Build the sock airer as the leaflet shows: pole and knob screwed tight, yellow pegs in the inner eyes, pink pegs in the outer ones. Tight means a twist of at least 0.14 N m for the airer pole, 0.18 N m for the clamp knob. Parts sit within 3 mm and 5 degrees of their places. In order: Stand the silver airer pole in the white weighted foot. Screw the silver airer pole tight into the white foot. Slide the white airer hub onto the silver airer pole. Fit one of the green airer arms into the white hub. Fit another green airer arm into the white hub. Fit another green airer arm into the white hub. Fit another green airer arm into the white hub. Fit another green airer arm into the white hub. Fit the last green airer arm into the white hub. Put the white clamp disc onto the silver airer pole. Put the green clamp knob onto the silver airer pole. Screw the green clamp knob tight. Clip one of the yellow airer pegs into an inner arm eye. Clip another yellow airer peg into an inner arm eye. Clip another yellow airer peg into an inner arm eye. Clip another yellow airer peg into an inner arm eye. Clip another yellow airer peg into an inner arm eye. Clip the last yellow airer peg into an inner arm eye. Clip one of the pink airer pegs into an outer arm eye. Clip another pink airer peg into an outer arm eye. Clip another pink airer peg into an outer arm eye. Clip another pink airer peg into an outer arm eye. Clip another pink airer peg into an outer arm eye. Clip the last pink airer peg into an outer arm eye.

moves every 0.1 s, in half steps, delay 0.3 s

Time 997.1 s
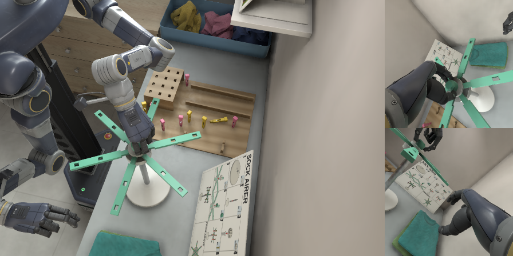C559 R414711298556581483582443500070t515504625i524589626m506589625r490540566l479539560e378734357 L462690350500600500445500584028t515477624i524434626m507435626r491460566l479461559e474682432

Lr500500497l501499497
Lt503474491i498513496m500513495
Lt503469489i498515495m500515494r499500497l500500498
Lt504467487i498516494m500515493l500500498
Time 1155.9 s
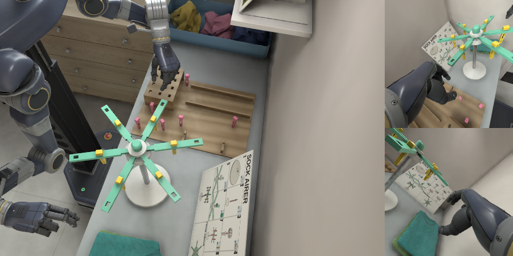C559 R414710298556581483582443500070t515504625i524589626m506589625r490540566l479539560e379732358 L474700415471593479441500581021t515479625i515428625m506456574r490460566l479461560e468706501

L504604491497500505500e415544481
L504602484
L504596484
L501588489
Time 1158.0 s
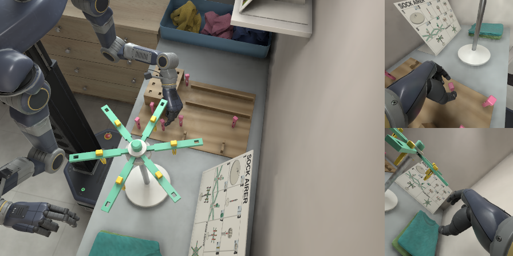C559 R414710298556581483582443500070t515504625i524589626m506589625r490540566l479539560e379732358 L475754412462588473441500581021t515479625i515428625m506456574r490460566l479461560e419733489

hold
L498502501
hold
hold
hold
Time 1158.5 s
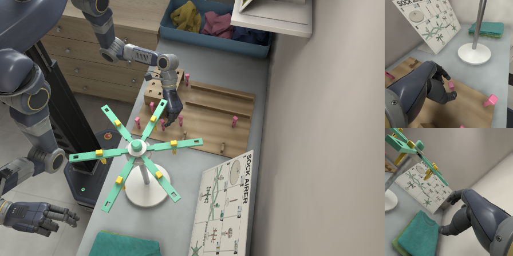C559 R414710298556581483582443500070t515504625i524589626m506589625r490540566l479539560e379732358 L475756413462588473441500581021t515479625i515428625m506456574r490460566l479461560e418733488

hold
L500504500
hold
L500504500
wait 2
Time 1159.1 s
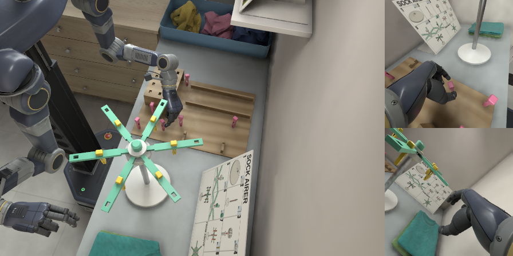C559 R414710298556581483582443500070t515504625i524589626m506589625r490540566l479539560e379732358 L475756412462588473441500581021t515479625i515428625m506456574r490460566l479461560e418733488

Lt500495500i500504500
Lt500494500
Lt500494500i500504500
Lt500495500i500505500
Lt500495500
Lt500495500i500505500
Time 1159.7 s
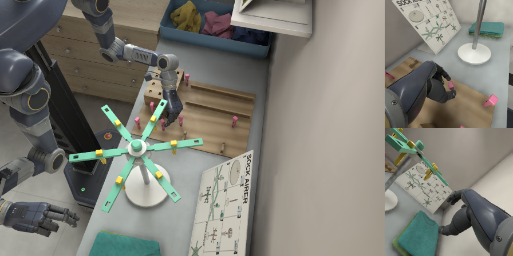C559 R414710298556581483582443500070t515504625i524589626m506589625r490540566l479539560e379732358 L475756412462588473441500581015t515474625i515431625m506457574r490460566l479461560e418733488

Lt500495500i500505500
Lt500497500i500503500
Lt500495499i500504499m500500499
Lt500492497i501507497m500500497r500500497l500500498
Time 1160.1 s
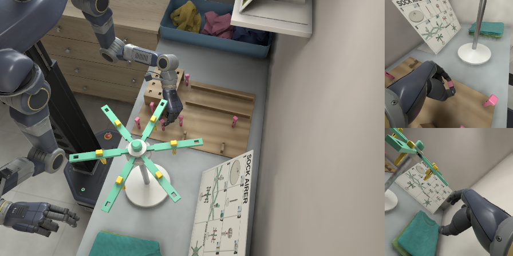C559 R414710298556581483582443500070t515504625i524589626m506589625r490540566l479539560e379732358 L475756412462588473441500581007t515468625i515436626m506457574r490460566l479461560e418733488

Li501507498
Lt501491497i502509498m500500497r500500497l501500497
Lt501491498i501508498m500500497r500500497l501500497
Li501509498m500500497
Lm500500497r500500497l500500498
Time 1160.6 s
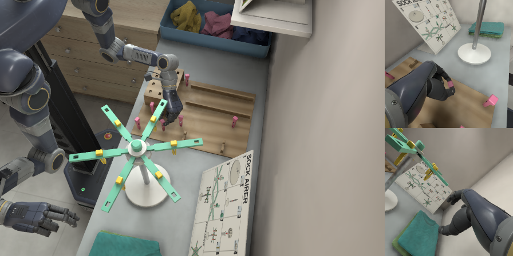C559 R414710298556581483582443500070t515504625i524589626m506589625r490540566l479539560e379732358 L475756412462589473441500581006t515467624i515437625m506456572r490460564l479461558e418733488

hold
L498496501m500500497r500499498l500499498
L498490501
L498482501
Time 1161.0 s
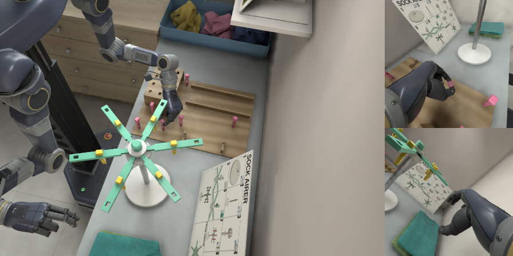C559 R414710298556581483582443500070t515504625i524589626m506589625r490540566l479539560e379732358 L475756412462588473441500581006t515467625i515437626m506456569r490460561l480461555e418733488

L498476501m500499498r500499499l500499499
L498474501
L499478502
L498488501
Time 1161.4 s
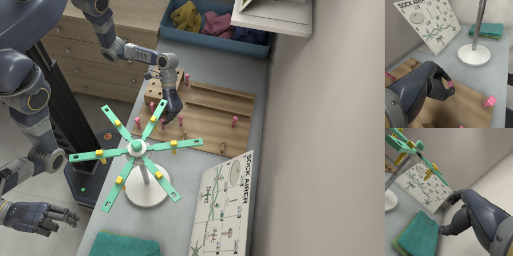C559 R414710298556581483582443500070t515504625i524589626m506589625r490540566l479539560e379732358 L475753412462589473441500581006t515467625i515437626m506456566r490459559l479460553e419733489

hold
hold
hold
L501490502
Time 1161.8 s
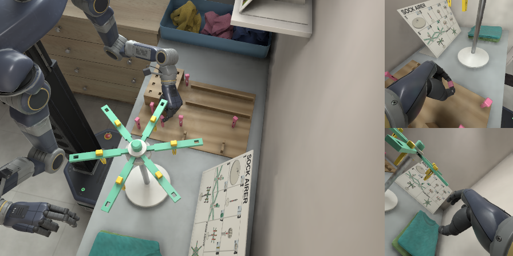C559 R414710298556581483582443500070t515504625i524589626m506589625r490540566l479539560e379732358 L474748412462589473441500581006t515467625i515437626m506455564r490458558l479459552e422732491

L501472504
L501450504498500501500
L501434504
L500420508500498500500
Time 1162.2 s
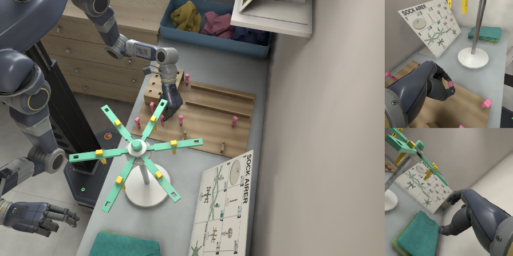C559 R414710298556581483582443500070t515504625i524589626m506589625r490540566l479539560e379732358 L475746412462588473441500581006t515467625i515437626m506455564r490458558l479459552e423732492

L498410513500496500500e567470530
L496406516498496501500
L499406517496496499500
L501408516496494499500
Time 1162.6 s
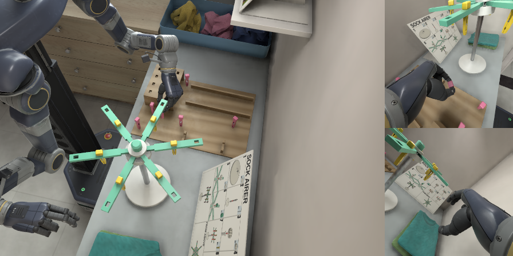C559 R414710298556581483582443500070t515504625i524589626m506589625r490540566l479539560e379732358 L475730414463588472440500580006t515467625i515437626m506455564r490458558l479459552e434728497

L503410516498494501500e573450521
L503408510498496501500
L504406499
L505406488
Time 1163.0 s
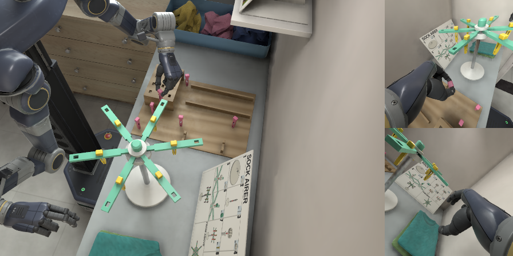C559 R414710298556581483582443500070t515504625i524589626m506589625r490540566l479539560e379732358 L475709417465588468437502577006t515467625i515437626m506455564r490458558l479459552e448721502

L506408479500498500500
L507414467e576414476
L507424454
L509442437
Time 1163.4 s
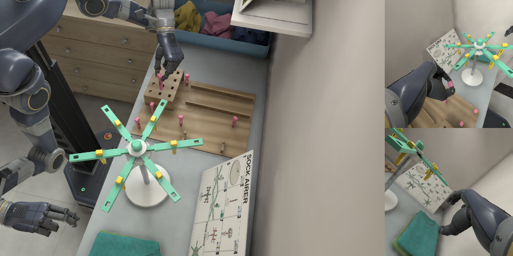C559 R414710298556581483582443500070t515504625i524589626m506589625r490540566l479539560e379732358 L476687416465588468436503577006t515467625i515437626m506455564r490458558l479459552e467706503

L508460421
L509476410
L510488405
L510496405e518468434
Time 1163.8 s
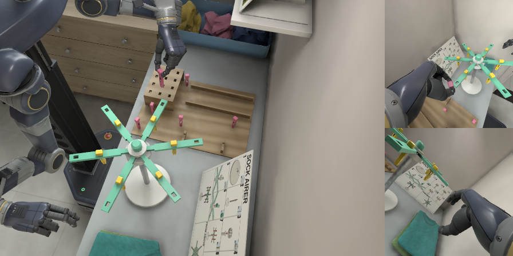C559 R414710298556581483582443500070t515504625i524589626m506589625r490540566l479539560e379732358 L478672404465588468435502576006t515467625i515437626m506455564r490458558l479459552e482688495

L510500405
L510500405498500499500
L507500404
L507500404
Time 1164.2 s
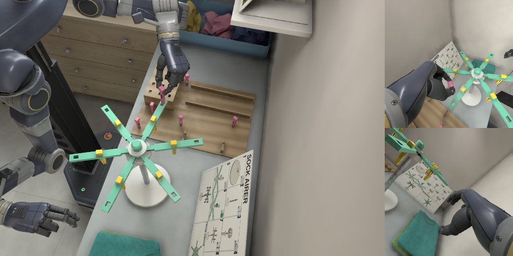C559 R414710298556581483582443500070t515504625i524589626m506589625r490540566l479539560e379732358 L481668383465588468436502576006t515467625i515437626m506455564r490458558l479459552e488679479

L510500405e494468429
L512502405
L514506404
L514510404
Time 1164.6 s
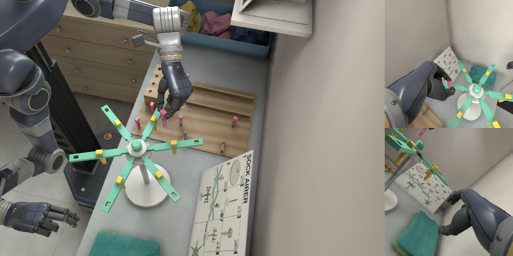C559 R414710298556581483582443500070t515504625i524589626m506589625r490540566l479539560e378732358 L483667362465588468436502577006t515467625i515437626m506455564r490458558l479459552e488673463

L516514406
L517522410e467478430
L519528413
L519534424
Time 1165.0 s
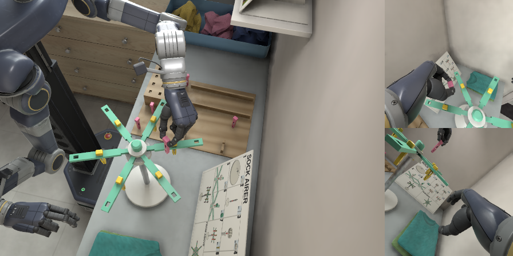C559 R414710298556581483582443500070t515504625i524589626m506589625r490540566l479539560e379732358 L486668340464588468436502577006t515467625i515437626m506455564r490458558l479459552e484667446

L518536434
L516530454
L511524472
L505514488
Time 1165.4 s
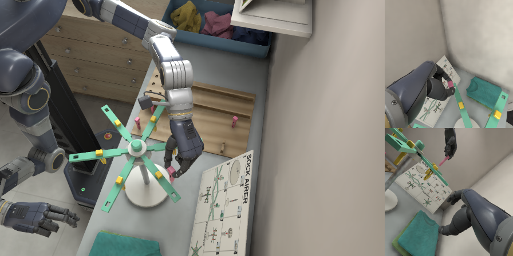C559 R414710298556581483582443500070t515504625i524589626m506589625r490540566l479539560e379732358 L490673321464588468436502577006t515467625i515437626m506455564r490458558l479459552e476662430

hold
L501504504
hold
hold
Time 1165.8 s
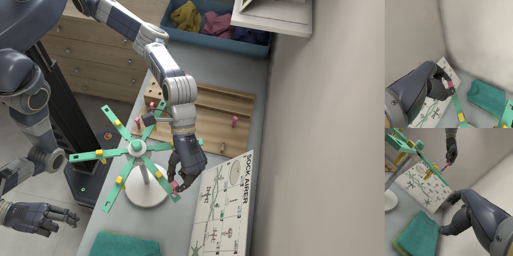C559 R414710298556581483582443500070t515504625i524589626m506589625r490540566l479539560e379732358 L491677315465588467436503577006t515467625i515437626m506455564r490458558l479459552e470660423

hold
Lt502492498r500499499l499499500
L499500504
hold
hold
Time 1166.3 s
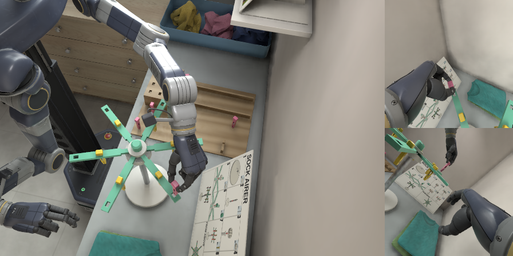C559 R414710298556581483582443500070t515504625i524589626m506589625r490540566l479539560e379732358 L492677315465588467436503576006t515467625i515437626m506455564r490458558l479459552e470660423

hold
L494504502499502498500
L492504500499504498500
L492506500499504498500
L492506500499504498500
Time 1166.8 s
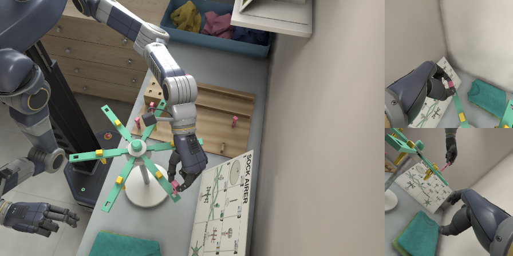C559 R414710298556581483582443500070t515504625i524589626m506589625r490540566l479539560e379732358 L492677316465588467436503576006t516467625i515437626m506455564r490457557l478458552e470660423

hold
hold
hold
hold
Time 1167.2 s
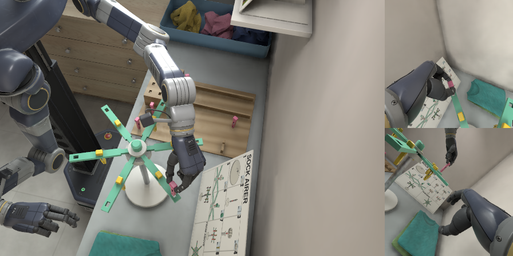C559 R414710298556581483582443500070t515504625i524589626m506589625r490540566l479539560e379732358 L490678315466588468438504578006t516467625i515437626m506455564r490457557l478458552e470661423

L499502502
L499504502
L499506502
L499506504
L499508504
L499510502
L499512502
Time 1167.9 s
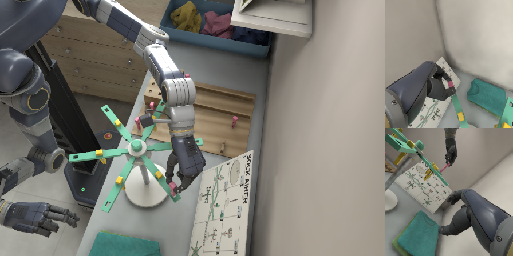C559 R414710298556581483582443500070t515504625i524589626m506589625r490540566l479539560e379732358 L490678315466588468438504578006t516467625i515437626m506455564r490457557l478458552e470661423

L499512502t499492498
L499512502
L499512502
L499512502
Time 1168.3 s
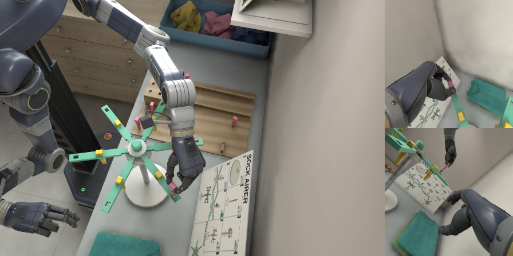C559 R414710298556581483582443500070t515504625i524589626m506589625r490540566l479539560e379732358 L490680315466588468438504578006t516467625i515437626m506455564r490457557l478458552e471662424

L496512501
L498514501
L499514502
L499512502
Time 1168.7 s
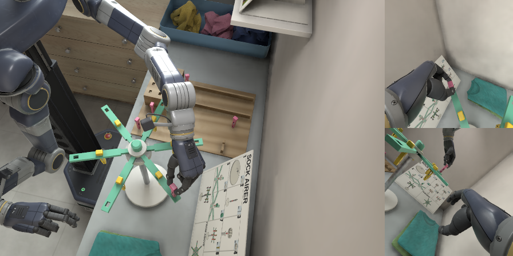C559 R414710298556581483582443500070t515504625i524589626m506589625r490540566l479539560e379732358 L490682315466588468438504578007t515467625i515437626m506455564r490457557l478458552e471664424

L499512502
L499512502
L499512502
L499514502t501492498
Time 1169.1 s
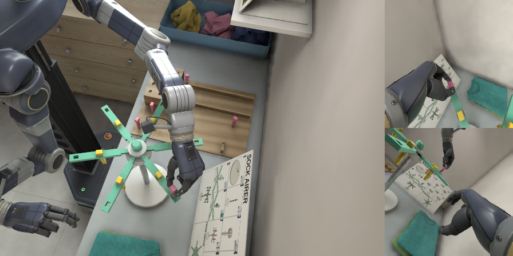C559 R414710298556581483582443500070t515504625i524589626m506589625r490540566l479539560e379732358 L490685315466588468438504578007t515467625i515437626m506455564r490457557l478458552e471665424

L499514502
L499514502
L498512501
L499512502
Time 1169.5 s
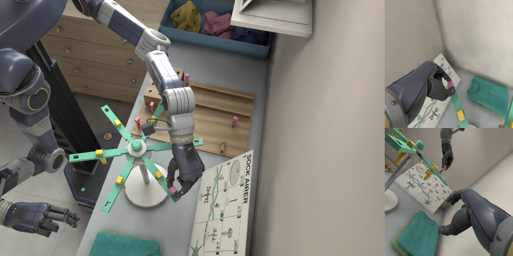C559 R414710298556581483582443500070t515504625i524589626m506589625r490540566l479539560e379732358 L490687315466588468438504578007t515467625i515437626m506455564r490457557l478458552e471667425

L499512502e504500505
L499514502
L499514502
L499514502
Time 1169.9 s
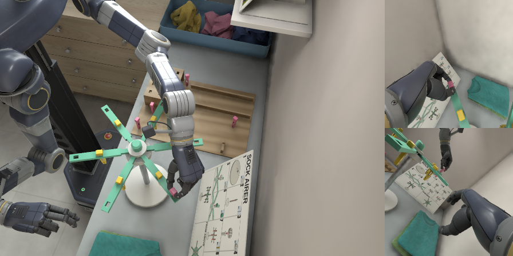C559 R414710298556581483582443500070t515504625i524589626m506589625r490540566l479539560e379732358 L490690315466588468438504578007t515468625i515437626m506455564r490457557l478458552e471668425

L499510502
L499508502
L499508502
L499506502
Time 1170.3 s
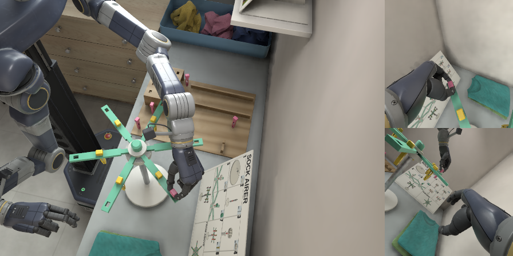C559 R414710298556581483582443500070t515504625i524589626m506589625r490540566l479539560e379731358 L490692315466588468438504578007t515468625i515437626m506455564r490457557l478458552e471669426

L499506502
L499506502
L499506502
L499506502
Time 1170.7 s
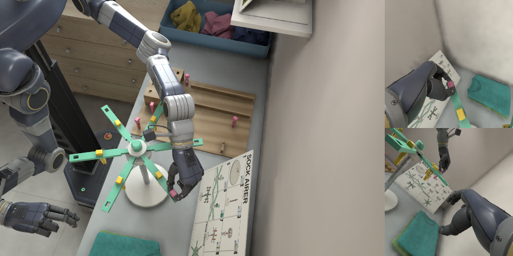C559 R414710298556581483582443500070t515504625i524589626m506589625r490540566l479539560e379731358 L490694315466588468438504578007t515468625i515437626m506455564r490457557l478458552e471670426

L499500502
hold
hold
R499500502
